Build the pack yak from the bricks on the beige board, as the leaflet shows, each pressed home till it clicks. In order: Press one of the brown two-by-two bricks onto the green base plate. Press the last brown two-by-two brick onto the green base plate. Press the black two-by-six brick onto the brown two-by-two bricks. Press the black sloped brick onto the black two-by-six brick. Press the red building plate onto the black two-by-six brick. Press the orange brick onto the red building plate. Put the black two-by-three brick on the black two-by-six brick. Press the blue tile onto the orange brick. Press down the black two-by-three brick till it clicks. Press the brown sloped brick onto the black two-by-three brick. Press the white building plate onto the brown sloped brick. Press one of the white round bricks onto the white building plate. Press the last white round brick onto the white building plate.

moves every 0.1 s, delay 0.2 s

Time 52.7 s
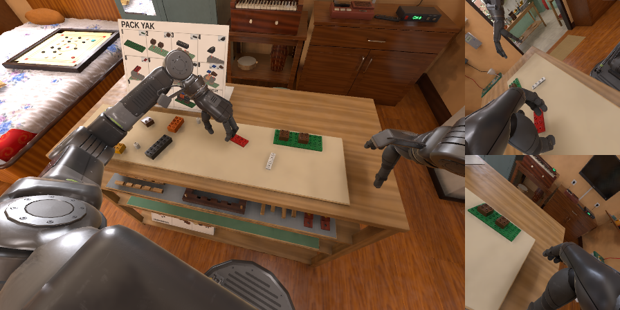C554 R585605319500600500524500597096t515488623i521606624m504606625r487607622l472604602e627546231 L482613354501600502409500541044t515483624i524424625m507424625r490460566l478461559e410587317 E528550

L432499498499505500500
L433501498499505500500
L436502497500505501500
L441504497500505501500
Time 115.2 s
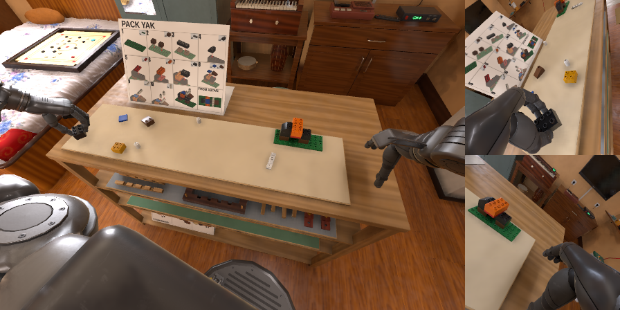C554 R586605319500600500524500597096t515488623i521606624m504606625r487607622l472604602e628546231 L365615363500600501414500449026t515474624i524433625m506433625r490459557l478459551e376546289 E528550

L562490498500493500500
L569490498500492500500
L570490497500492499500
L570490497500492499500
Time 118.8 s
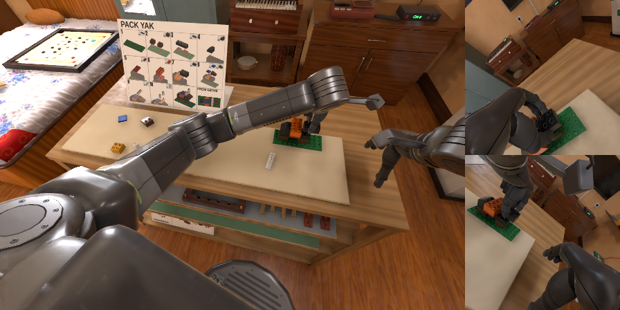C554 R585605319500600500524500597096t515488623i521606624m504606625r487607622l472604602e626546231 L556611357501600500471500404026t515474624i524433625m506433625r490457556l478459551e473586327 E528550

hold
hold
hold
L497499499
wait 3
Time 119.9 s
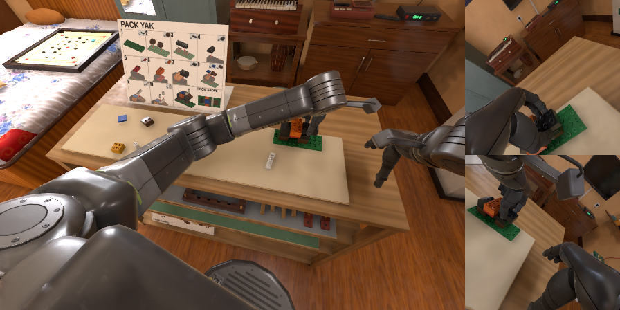C554 R585605319500600500524500597096t515488623i521606624m504606625r487607622l472604602e626546231 L555611358500600501472501404026t515474624i524433625m506433625r490457556l478459551e472587327 E528550

L498502500
L498503500
L499503500t502472490
L499503500
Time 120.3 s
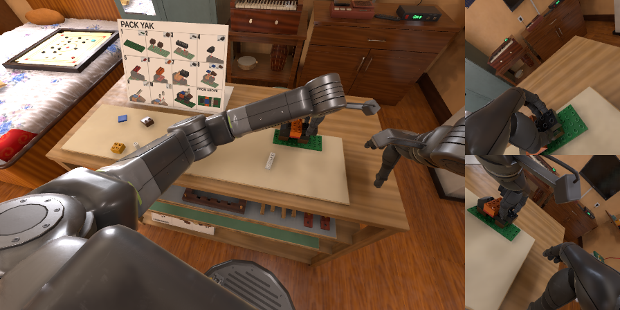C554 R585605319500600500524500597096t515488623i521606624m504606625r487607622l472604602e626546231 L555612358500600502472502404026t515474624i524433625m506433625r490457556l478459551e472587327 E528550

hold
hold
L499504500
L499506500
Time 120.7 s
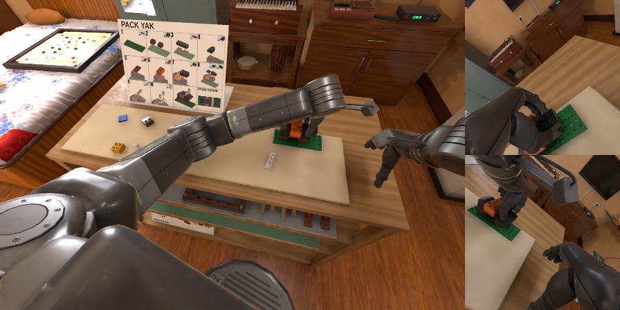C554 R585605319500600500524500597096t515488623i521606624m504606625r487607622l472604602e627546232 L556613358501600502472502404025t515474624i524433625m506433625r490457556l478459551e472588327 E528550

L499508499e499500500
L498509499
hold
hold
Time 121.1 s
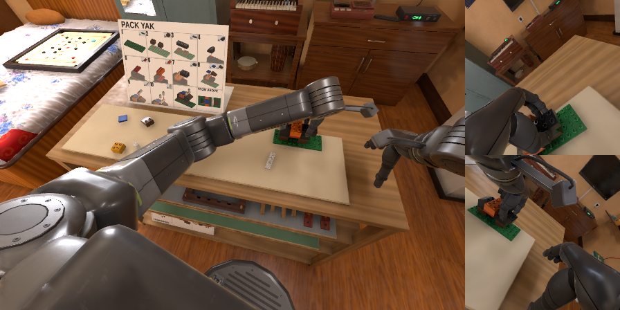C554 R585605319500600500524500597096t515488623i521606624m504606625r487607622l472604602e627546232 L556614358501600502472503404025t515474624i524433625m506434625r490457556l478459551e472588327 E528550

hold
L499503499t501486497i499507499m500507498
L499499499t500499500i500500501m500501500
L499498499t500501500i500499500m500499500
L498497499t500501500i500499500m500499500
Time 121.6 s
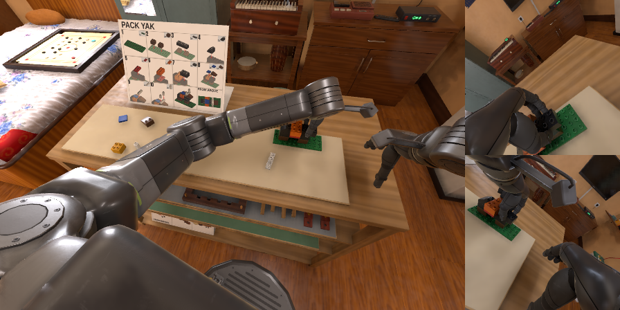C554 R585606319500600500524500597096t515488623i521606624m504606625r487607622l472604602e627546232 L556614358501600502472502404026t515474624i524432626m506433625r490457556l478459551e472587327 E528550

Lt500501499i500498499m500498499
L499496499t500502500i500497500m500498500
L499490499t500506500i500494500m500494500r500501504l500500502
L500483499499500500500t500505500l500501503
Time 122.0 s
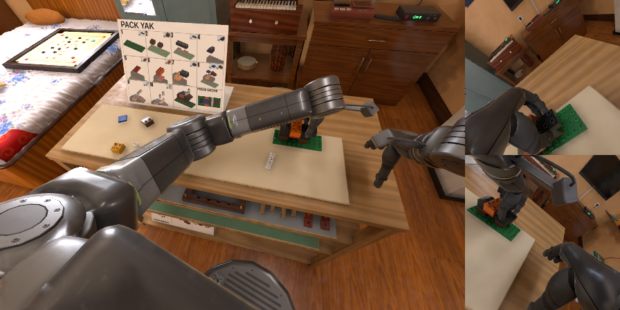C554 R585605319500600500524500597096t515488623i521606624m504606625r487607622l472604602e626546231 L555613358500600502472502404031t515477624i524430625m506431625r490457556l478459551e471587327 E528550

L499480500i500497500r500502507l501502506
L499482501499500500500t500501500
L498489500r500500503l500500503
Lr500500502l500500502
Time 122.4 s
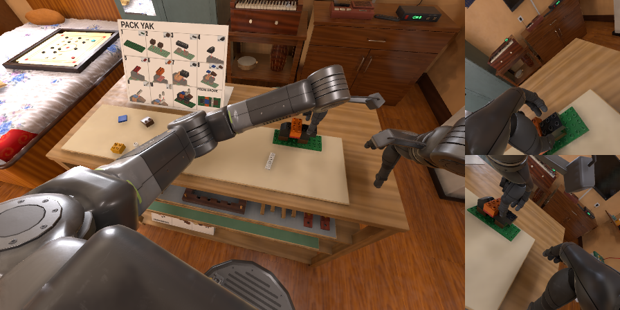C554 R585605319500600500524500597096t515488623i521606624m504606625r487607622l472604602e626546231 L555608358500600501472501404041t515482624i524425626m506425625r490459562l479460556e473585327 E528550

Lr500500502l500500502
hold
L499499500r500500502
Li500499500m500501500
Lt500507501i498491501m499510495
Lt500518501i495480501m499522480
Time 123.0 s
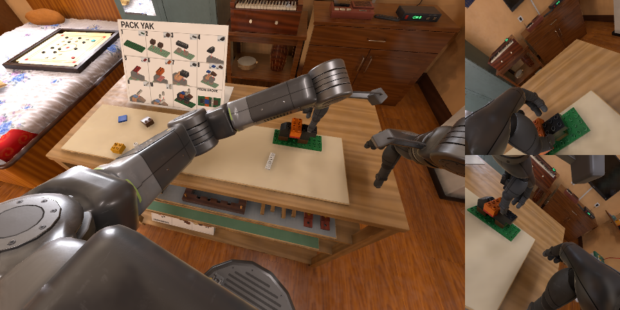C554 R585605319500600500524500597096t515488623i521606624m504606625r487607622l472604602e626546231 L555606358500600501472501404041t515482624i524425626m506425625r490459566l479461559e473584328 E528550

Lt500526499i493476499m500529461
Lt501523498i494479497m501520457
Li496488497m501508472
hold
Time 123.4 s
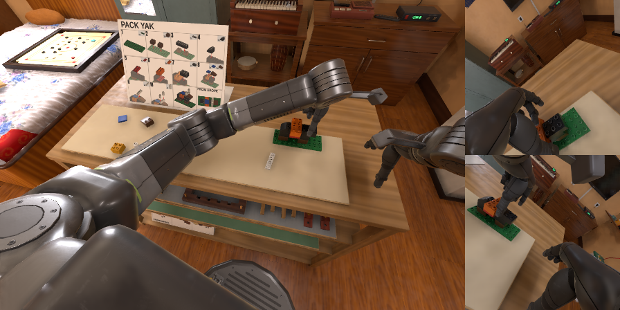C554 R585605319500600500524500597096t515488623i521606624m504606625r487607622l472604602e626546231 L555606358500600501472501404059t515502625i518402626m505453595r490459566l479461559e473584328 E528550

Lm500500496
Lt500501500
L491499501500499500500t500495501i500505502
L476499504500498500500t500490501i500511502
L458501509500496500500t500486501i500511501
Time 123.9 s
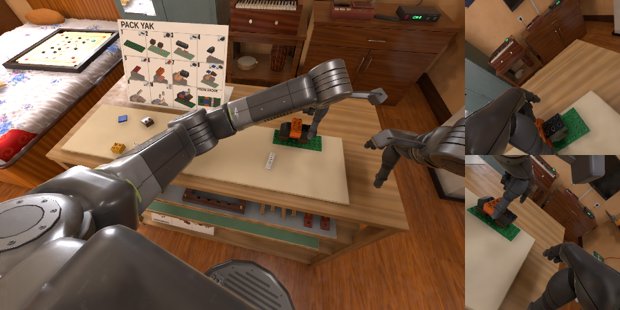C554 R585605319500600500524500597096t515488623i521606624m504606625r487607622l472604602e626546231 L555606358500600501472501404072t515512623i515394624m506456575r490459566l479461559e473584328 E528550

L443503512499494500500t500488500i500512498e452507506
L435505513499493500500t500493500i500511491e445506504
L432505512500493500500i500513484e442505501
L432504512500494500500t500500497i501511485
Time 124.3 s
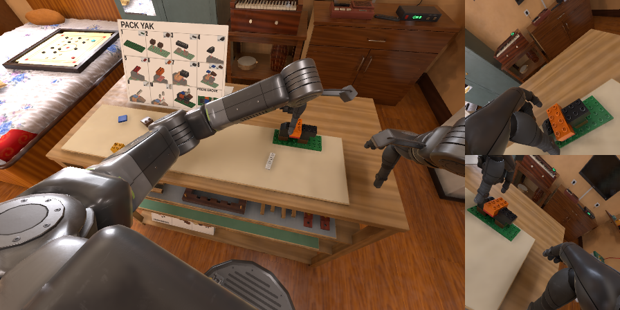C554 R585605319500600500524500597096t515488623i521606624m504606625r487607622l472604602e626546231 L538607362500600500478500402048t516497627i515410624m506457574r490459566l479461559e461586330 E528550

L432504512500494501500t500496494i501510491
L432503513500493501500t500489486i500503497
L432504514499493501500t500489484i500503499
L431503514499493500500t500490488e441488483
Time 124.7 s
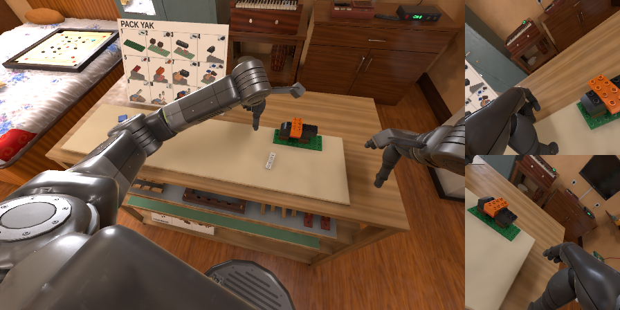C554 R585605319500600500524500597096t515488623i521606624m504606625r487607622l472604602e627546231 L511609367500600501487501401037t516493621i516425608m506457574r490459566l479461559e437588328 E528550

L430503513500493500500t499499500i500503499e440483480
L431503512500493500500t499497502i501507498m500500498r500500498l500500499
L434503511500493500500t500499498i500500501m500500499r500501500l500500501
L435502511500493500500t501495496i501504499m500500499r500500499l500500499
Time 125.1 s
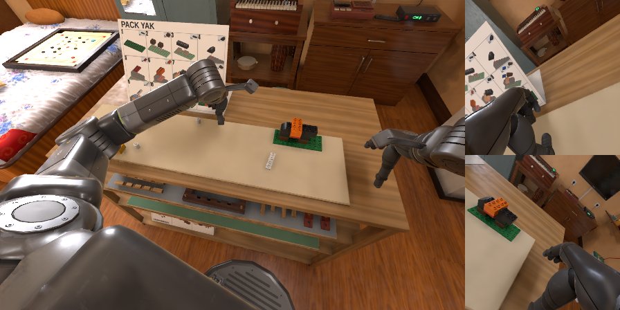C554 R585605319500600500524500597096t515488623i521606624m504606625r487607622l472604602e627546231 L484611372500600500497500400026t516483610i517427607m506457574r490459566l479461559e414584322 E528550

L435503512500493500500t501489495i501508497m500500497r500500497l501500497
L434504512500493501500t501499499i500498500m500500501r500500501l501500500
L433504510500493501500i499494502l500500501
L433503509500493500500r500500502
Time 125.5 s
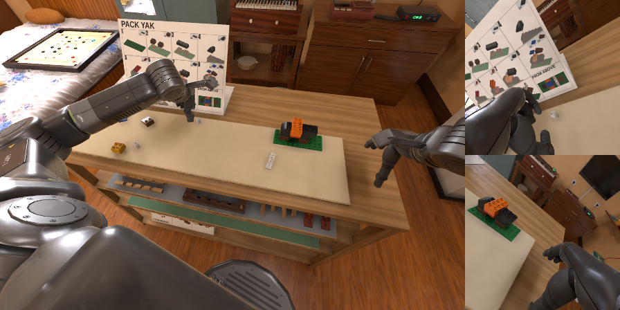C554 R585605319500600500524500597096t515488623i521606624m504606625r487607622l472604602e627546231 L458613377500600500506500400014t516475606i518435605m506456572r490460564l479461557e395574311 E528550

L434503510500494500500l500500501
L434503512500493500500
L434503513500493500500
L434503513501493500500
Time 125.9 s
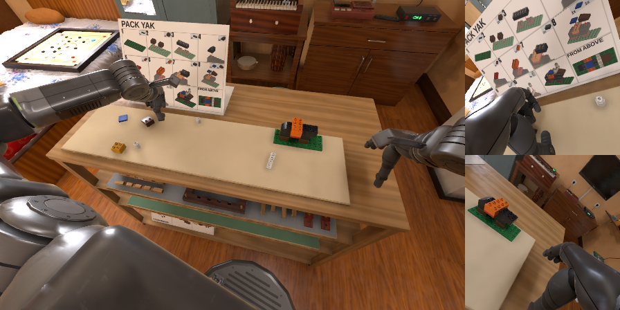C554 R585605319500600500524500597096t515488623i521606624m504606625r487607622l472604602e627546231 L432615382500600500515500401022t517479606i517427608m506457574r490460566l479461559e382556301 E528550

L434503513501493500500
L435504512500493500500
L437503511500494501500
L450506508500495501500
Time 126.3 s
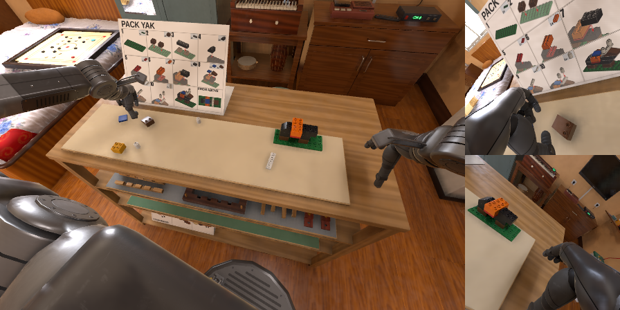C554 R585605319500600500524500597096t515488623i521606624m504606625r487607622l472604602e627546231 L405616388500600500525500403022t517479606i517427608m506457574r490460566l479461559e379542296 E528550

L468511505
L485512502501498500500
L495507500
hold
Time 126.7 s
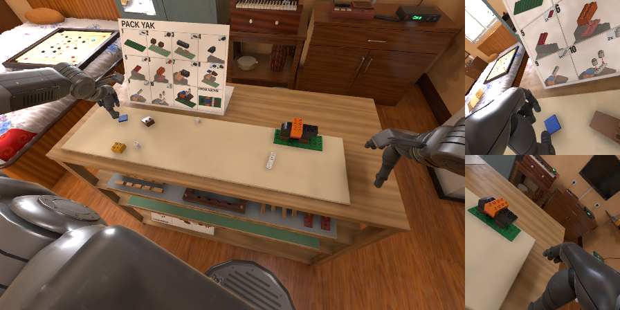C554 R585605319500600500524500597096t515488623i521606624m504606625r487607622l472604602e627546231 L388620391500600500530500405022t517479606i517427608m506456574r490460566l479461559e380541296 E528550

hold
hold
hold
hold
hold
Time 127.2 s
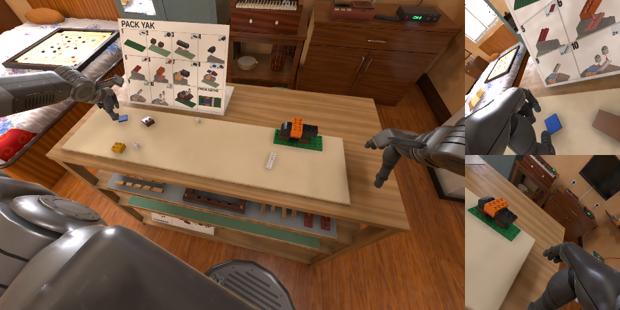C554 R585605319500600500524500597096t515488623i521606624m504606625r487607622l472604602e627546231 L387621391500600500531500405022t517479606i517427608m506457574r490460566l479461559e379542296 E528550

L503498499
hold
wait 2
L500507500
L500515501
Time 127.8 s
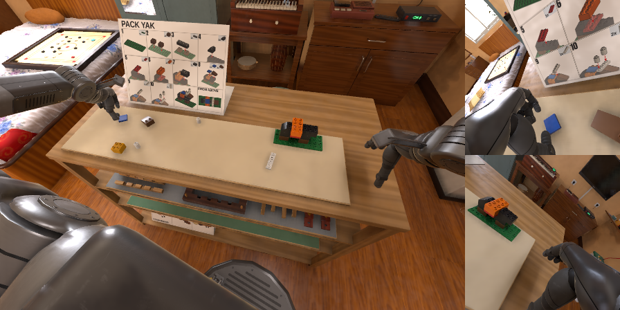C554 R585605319500600500524500597096t515488623i521606624m504606625r487607622l472604602e627546231 L387621391500600500531500405022t517479606i517427608m506457574r490460566l479461559e379542296 E528550

L500520500
L501517500
L501513499
L501509499
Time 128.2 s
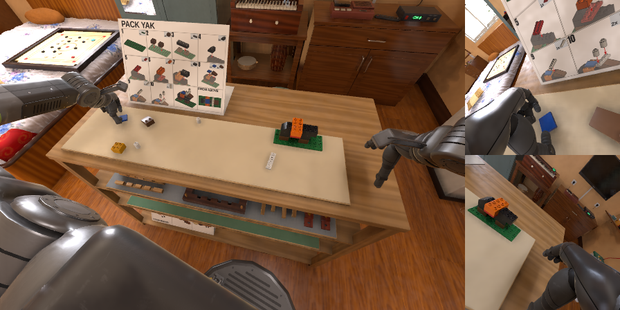C554 R585605319500600500524500597096t515488623i521606624m504606625r487607622l472604602e627546231 L387627391500600500531500405022t517479606i517427608m506457574r490460566l479461559e380546297 E528550

hold
hold
hold
Lt500497500i500502500
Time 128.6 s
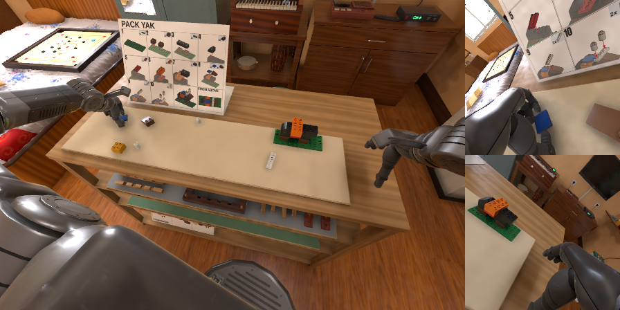C554 R585605319500600500524500597096t515488623i521606624m504606625r487607622l472604602e627546231 L387631391500600501531501405022t517479606i517427607m506457574r490460566l479461559e380548298 E528550

Lt500495500i500505500
hold
Li500504501
Li500504501
Lt500502500i500501500
Lt500500499i500503499m500500499r500500499l500500499
Lt500496498i501505497m500500497r500500497l500500497
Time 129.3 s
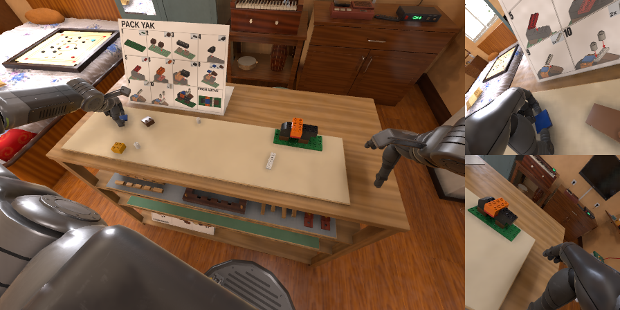C554 R585605319500600500524500597096t515488623i521606624m504606625r487607622l472604602e627546231 L387631391500600501531501405016t517475607i517431608m506457574r490460566l479461559e380548298 E528550

Lt500494498i501507498
Lm500500497r500500497l501499497
L500497499t501493498i501508498m500500497r500500497l501499498
L500494499m500500497r500500497l501499498
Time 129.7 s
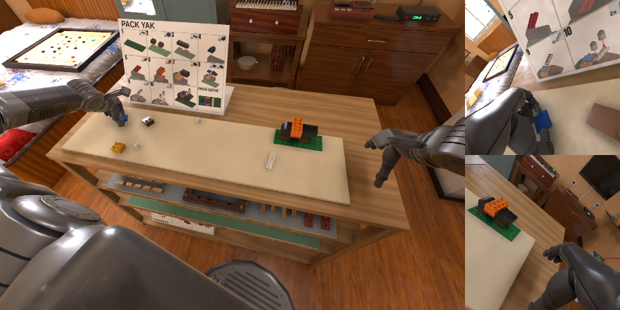C554 R585605319500600500524500597096t515488623i521606624m504606625r487607622l472604602e627546231 L387631391500600500531500405015t517475606i517432607m506456571r490460563l479461557e380549298 E528550

L500489499t501493498m500500497r500500497l500500498
L501484499
L501480499m500500497r500499497l500500498
L501477499
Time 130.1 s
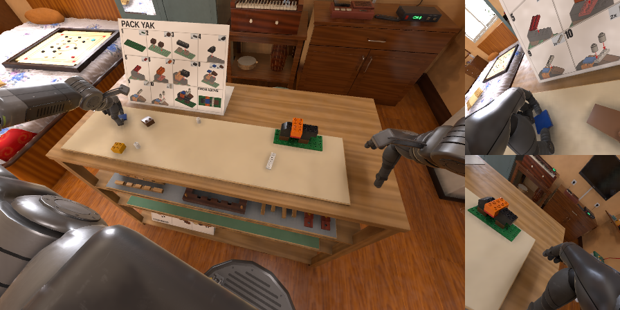C554 R585605319500600500524500597096t515488623i521606624m504606625r487607622l472604602e627546231 L387629391500600500531500405015t517475607i517433607m506456568r490460560l479460554e380547297 E528550

L500480500m500500497l500499498
L500488500r499499498
hold
Lm500499499r499499499l500499499
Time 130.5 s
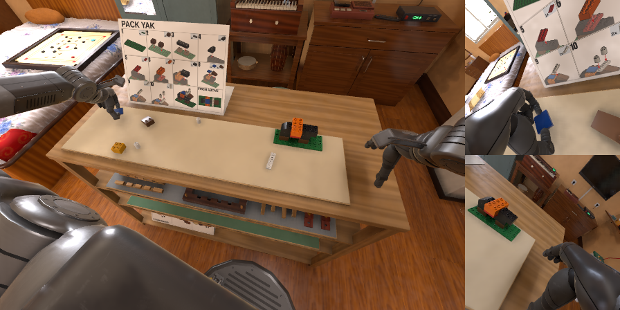C554 R585605319500600500524500597096t515488623i521606624m504606625r487607622l472604602e627546231 L387621391500600501531501405015t517475607i517433607m506456565r491459557l479459552e379543296 E528550

L501499499
L503499498500501500500
L515497496499506500500
L530495494499511500500
L547493491500518500500
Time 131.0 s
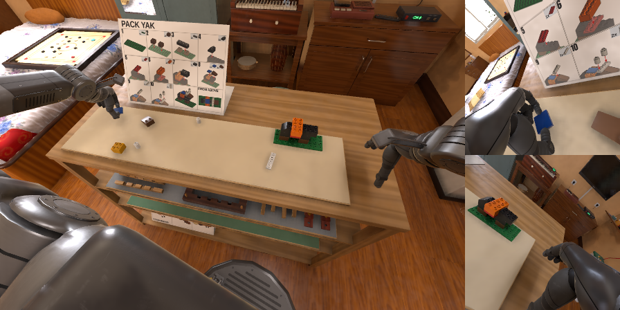C554 R585605319500600500524500597096t515488623i521606624m504606625r487607622l472604602e627546231 L388621391500600500531500405016t517475607i517433607m506455563r490458556l478458551e380542296 E528550

L558493488500522499500
L565492486499525499500
L566491486499525499500
L566492487499525499500
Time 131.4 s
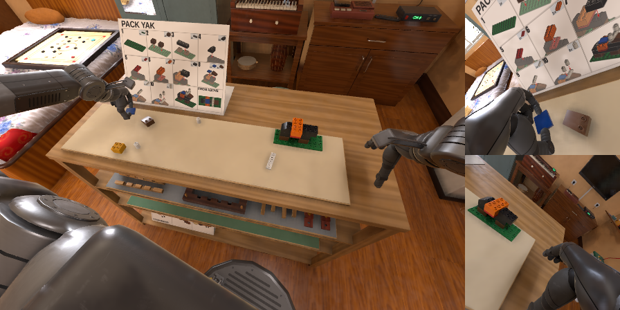C554 R585605319500600500524500597096t515488623i521606624m504606625r487607622l472604602e627546231 L404619388500600500509500400016t517475607i517433607m506455563r490458556l478458551e379541296 E528550

L566493488499525499500
L566494488499526499500
L565493487499526499500
L565493486499525499500e515539518
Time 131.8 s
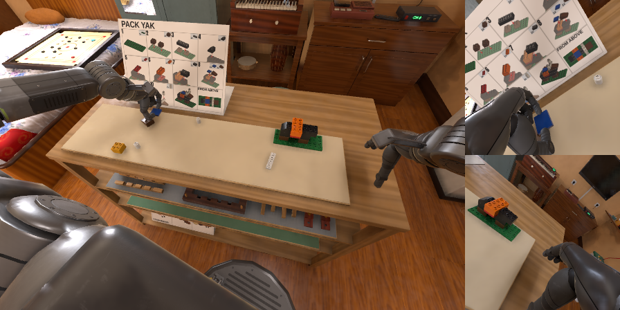C554 R585605319500600500524500597096t515488623i521606624m504606625r487607622l472604602e627546231 L430617383500600498475498403016t517475607i517433607m506455563r490458556l478458551e380547298 E528550

L565493487499525499500
L568493487499525499500
L568494487499525499500
L568493487499525499500
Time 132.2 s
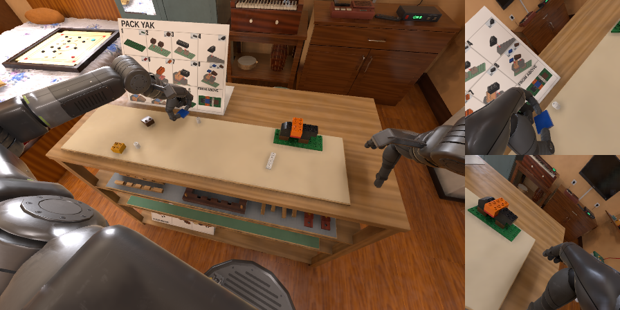C554 R585605319500600500524500597096t515488623i521606624m504606625r487607622l472604602e627546231 L455614378500600497443497418016t518475607i517433608m506455563r490458556l478458551e386563305 E528550

L568493487499525498500
L567493487499526498500t499493497r500499500
L565492487500525499500
L565491486500525499500
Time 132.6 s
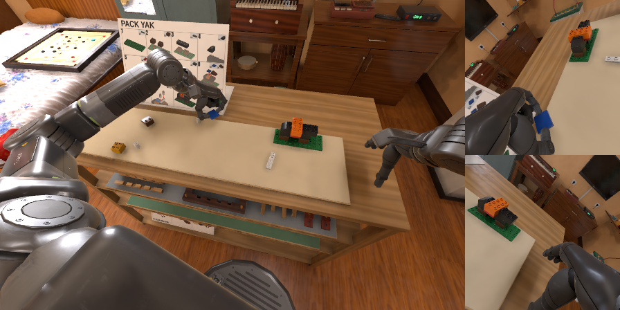C554 R585605319500600500524500597096t515488623i521606624m504606625r487607622l472604602e627546231 L482612373500600495418497442016t518475607i517433608m506455563r490458556l478458551e401577316 E528550

L566491485500525499500
L566492486499525499500
L565493487500525499500
L565493488500525499500
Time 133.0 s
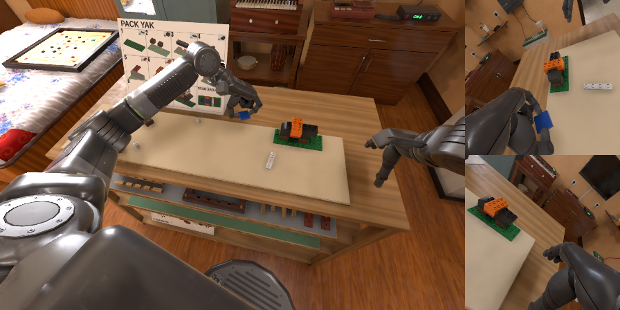C554 R585605319500600500524500597096t515488623i521606624m504606625r487607622l472604602e627546231 L508609368500600494403498474015t517475607i517433608m506455563r490457556l478458551e423583326 E528550

L563492489500524499500
L556492489499521499500
L545495490500517499500
L528504493500511499500
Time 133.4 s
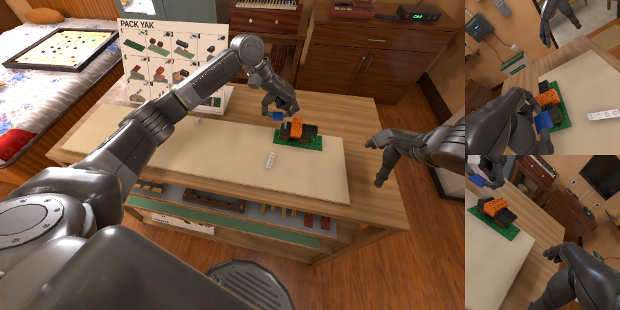C554 R585605318500600500524500597096t515488623i521606624m504606625r487607622l472604602e627546231 L534607364498600493400499508015t517475607i517433608m506455563r490457556l478458551e449581332 E528550

L513512497
L502511499500501500500
hold
hold
